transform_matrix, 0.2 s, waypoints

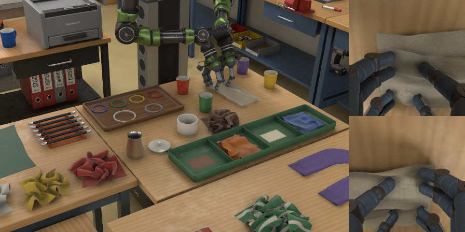R 268 47 18, -1 9 -100, -99 -10 0, 29, tips 0 -24 146, 12 23 146, -12 23 147. L 267 116 18, 0 -8 -100, 100 1 0, 29, tips 0 23 146, 12 -23 146, -12 -23 147. Base. Camera 1860 -1159 1003, -73 46 -50, 52 85 1
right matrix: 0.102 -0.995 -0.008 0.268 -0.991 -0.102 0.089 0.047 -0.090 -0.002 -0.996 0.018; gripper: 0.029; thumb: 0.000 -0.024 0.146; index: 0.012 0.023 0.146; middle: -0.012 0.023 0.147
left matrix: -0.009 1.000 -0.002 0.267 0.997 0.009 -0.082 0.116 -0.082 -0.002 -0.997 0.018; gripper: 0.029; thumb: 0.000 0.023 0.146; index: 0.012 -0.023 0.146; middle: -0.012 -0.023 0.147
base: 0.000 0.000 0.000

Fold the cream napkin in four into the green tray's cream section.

right matrix: 0.101 -0.995 -0.005 0.267 -0.991 -0.101 0.090 0.047 -0.090 -0.005 -0.996 0.015; gripper: 0.021; thumb: 0.000 -0.018 0.146; index: 0.012 0.019 0.147; middle: -0.012 0.017 0.147
left matrix: -0.010 1.000 0.003 0.267 0.996 0.010 -0.085 0.116 -0.085 0.002 -0.996 0.015; gripper: 0.021; thumb: 0.000 0.018 0.146; index: 0.012 -0.019 0.147; middle: -0.012 -0.017 0.147
base: 0.000 0.000 0.001
